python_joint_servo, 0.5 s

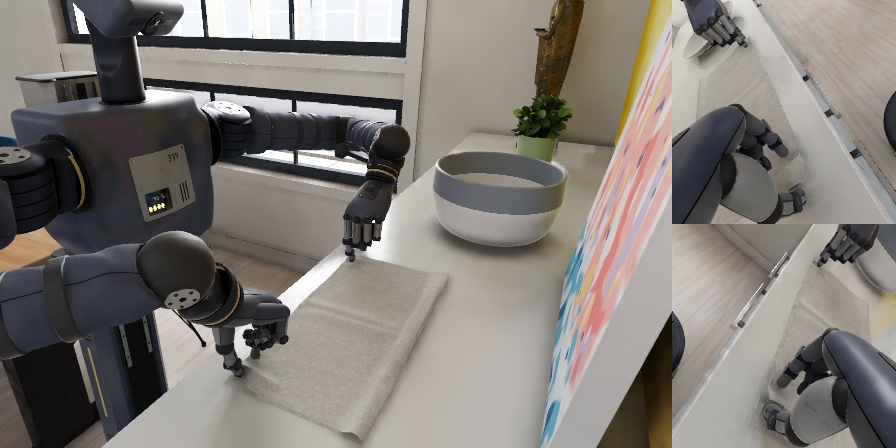R joints 80 62 -77 114 113 -67 -43, 433 -174 20, 0 2 -100, 0 100 2, 10, tips 16 28 123, 16 63 124, 7 43 72, -10 40 64, -21 39 57. L joints 71 63 -67 116 111 -70 -42, 424 178 20, 0 -3 -100, 0 100 -3, 22, tips 15 -21 124, 15 -73 125, 6 -43 74, -10 -40 66, -22 -39 59. Torso joints 648. Camera 757 -540 428, -43 81 -41, 88 47 1
right.servo_j([1.393, 1.089, -1.338, 1.988, 1.964, -1.169, -0.755])
right.gripper.move(0.010)
right.move_thumb(0.016, 0.028, 0.123)
right.move_index(0.016, 0.063, 0.124)
right.move_middle(0.007, 0.043, 0.072)
right.move_ring(-0.010, 0.040, 0.064)
right.move_little(-0.021, 0.039, 0.057)
left.servo_j([1.243, 1.106, -1.162, 2.021, 1.931, -1.214, -0.736])
left.gripper.move(0.022)
left.move_thumb(0.015, -0.021, 0.124)
left.move_index(0.015, -0.073, 0.125)
left.move_middle(0.006, -0.043, 0.074)
left.move_ring(-0.010, -0.040, 0.066)
left.move_little(-0.022, -0.039, 0.059)
torso.move(0.648)

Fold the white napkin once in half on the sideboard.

right.servo_j([1.509, 1.141, -1.260, 2.016, 2.079, -1.296, -0.700])
right.gripper.move(0.021)
right.move_thumb(0.015, 0.021, 0.124)
right.move_index(0.015, 0.072, 0.125)
right.move_middle(0.007, 0.043, 0.074)
right.move_ring(-0.010, 0.040, 0.065)
right.move_little(-0.021, 0.039, 0.060)
left.servo_j([1.350, 1.153, -1.068, 2.045, 2.053, -1.344, -0.674])
left.move_index(0.014, -0.073, 0.125)
left.move_middle(0.006, -0.043, 0.075)
left.move_little(-0.022, -0.039, 0.060)
torso.move(0.651)
